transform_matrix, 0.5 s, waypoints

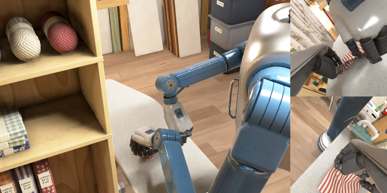R 461 -293 941, 20 -17 -96, -76 59 -27, 0, tips 21 59 175, 30 76 178, 6 72 175, -17 97 172, -39 73 155. L 560 -162 939, 20 -17 -96, -77 59 -26, 0, tips 25 -61 173, 30 -83 176, 6 -69 178, -18 -71 173, -39 -74 155. Camera 84 985 2028, 32 -78 -54, -93 -36 -5
right matrix: -0.614 -0.762 0.204 0.461 -0.789 0.590 -0.170 -0.293 0.009 -0.266 -0.964 0.941; gripper: 0.000; thumb: 0.021 0.059 0.175; index: 0.030 0.076 0.178; middle: 0.006 0.072 0.175; ring: -0.017 0.097 0.172; little: -0.039 0.073 0.155
left matrix: -0.612 -0.765 0.201 0.560 -0.791 0.588 -0.169 -0.162 0.011 -0.263 -0.965 0.939; gripper: 0.000; thumb: 0.025 -0.061 0.173; index: 0.030 -0.083 0.176; middle: 0.006 -0.069 0.178; ring: -0.018 -0.071 0.173; little: -0.039 -0.074 0.155

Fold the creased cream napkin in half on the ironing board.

right matrix: -0.611 -0.756 0.233 0.406 -0.791 0.580 -0.193 -0.251 0.011 -0.303 -0.953 0.915; thumb: 0.023 0.069 0.171; index: 0.029 0.065 0.174; middle: 0.006 0.072 0.176; ring: -0.018 0.097 0.172
left matrix: -0.612 -0.755 0.235 0.507 -0.791 0.580 -0.195 -0.121 0.011 -0.305 -0.952 0.913; thumb: 0.023 -0.065 0.171; index: 0.029 -0.081 0.175; middle: 0.006 -0.065 0.176; ring: -0.018 -0.072 0.173; little: -0.039 -0.075 0.155
